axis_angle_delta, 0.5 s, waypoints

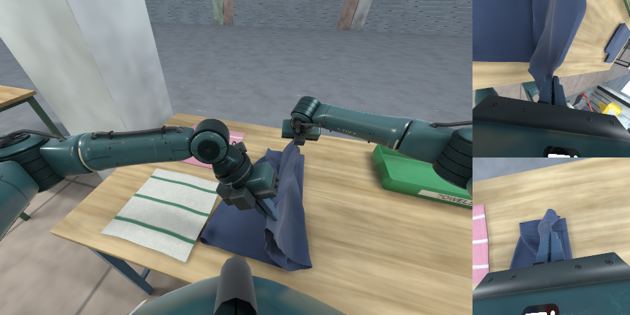R 656 -220 932, 51 -19 -84, -25 -97 7, 3. L 329 -75 986, -17 -56 -81, -22 -78 59, 3. Base. Head 0 42. Camera 113 0 1344, 74 0 -67, 0 -100 0

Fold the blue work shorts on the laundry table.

right position: 1.3 3.4 -3.2; rotation: -0.95 -0.29 0.13 3.3; gripper: 0.2
left position: 1.8 4.9 -5.2; rotation: -0.55 0.59 0.60 0.9; gripper: 0.1
base: 0.0 0.0 0.0
